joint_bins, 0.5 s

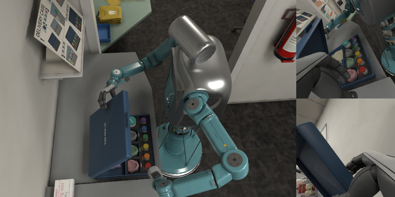R joints 28 11 -34 86 112 -40 -39, 459 81 194, -16 93 -32, 68 34 65, 56, tips 15 12 125, 21 83 125, 4 82 125. L joints 62 117 -76 108 138 -67 -91, 241 488 202, 0 0 -100, -38 93 0, 31, tips 15 -24 124, 21 -70 125, 4 -69 125. Torso joints 379. Base. Camera 337 839 1454, -6 -54 -84, -100 5 4

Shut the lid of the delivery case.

114 129 130 136 123 120 93 148 128 128 128 128 128 128 128 128 128 128 128 128 128 128 128 128 82 128 128 128 128 128 128 128 128 128 128 128 128 128
